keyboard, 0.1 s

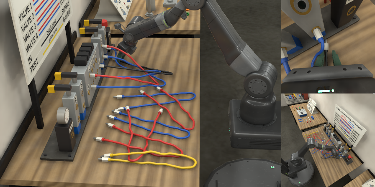R -151 1009 1877, -42 87 27, 53 0 85, 26. Base. Camera 1025, -3 54 84, 100 5 0

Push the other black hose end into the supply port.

> a3 w1
